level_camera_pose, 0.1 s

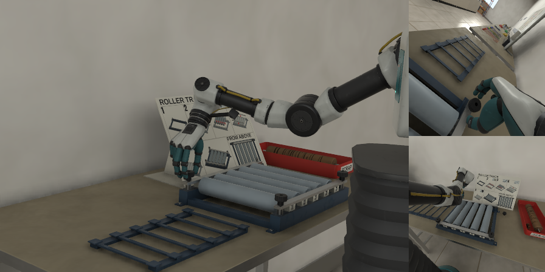R -22 441 1700, 0 100 0, -54 0 -84, 47, tips 15 15 124, 24 78 125, 6 78 125, -10 40 66, -21 39 59. Base. Camera 532, 1 19 98, 100 -5 0
R495610675500600500446500416047t500500500i500500500m500500500r500500500l500500500 B500500500

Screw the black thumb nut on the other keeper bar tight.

R495610675500600500462500408048l500500499
